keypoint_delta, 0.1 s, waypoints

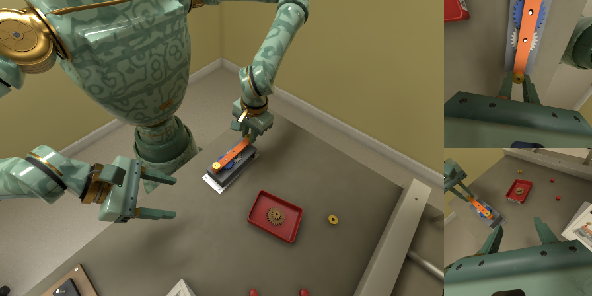R -112 412 163, 77 64 8, 11 -1 -99, 66. L 85 498 395, 2 100 1, -68 0 74, 21. Base. Camera 588, 0 82 58, 100 0 0

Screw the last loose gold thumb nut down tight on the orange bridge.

R500501498498499502500499502 L498500496512501500488501495 B500500500
